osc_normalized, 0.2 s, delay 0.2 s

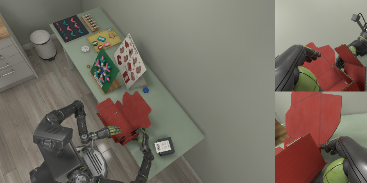R 541 -111 893, -24 83 -50, 91 37 19, 96, tips 16 -10 124, 21 104 125, 4 103 125, -13 103 122, -28 102 104. L 384 -37 956, 73 -25 -63, -60 19 -78, 96, tips 15 12 123, 21 -105 124, 4 -106 125, -12 -107 122, -28 -101 104. Base. Camera 171 -390 2444, 34 33 -88, 82 -57 10

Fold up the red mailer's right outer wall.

[-0.023, 0.013, 0.011, -0.007, 0.029, -0.016, -0.53, 0.003, 0.114, 0.019, -0.001, -0.057, 0.017, 0.000, -0.009, 0.007, 0.000, -0.012, 0.000, 0.000, -0.007, 0.007, 0.042, 0.003, -0.004, 0.000, 0.000, 0.000, -1.00, 0.000, 0.000, 0.000, 0.000, 0.000, 0.000, 0.000, 0.000, 0.000, 0.000, 0.000, 0.000, 0.000, 0.000, 0.000, 0.000, 0.000, 0.000]
